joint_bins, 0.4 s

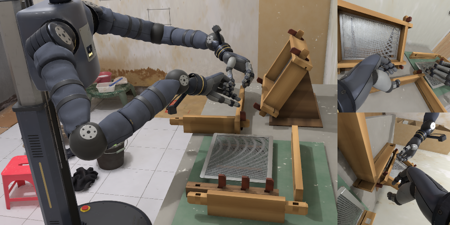R joints 32 48 -40 115 37 -38 -46, 602 -168 937, 86 -11 -50, 16 99 5, 12, tips 15 28 124, 15 67 125, 6 43 74, -10 40 66, -22 39 60. L joints 63 34 -70 82 -85 32 -145, 631 11 939, -17 -80 -57, -98 21 0, 24, tips 15 -28 124, 21 -67 125, 4 -67 125, -13 -67 122, -28 -69 109. Torso joints 663. Camera 472 -1287 1413, -7 91 -41, 100 4 -8

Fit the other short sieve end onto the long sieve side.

129 128 128 129 128 127 128 47 128 124 129 128 132 129 128 128 131 128 128 128 128 128 128 128 128 128 128 128 128 128 64 128 128 128 128 128 128 128 128 128 128 128 128 128 128 128 128
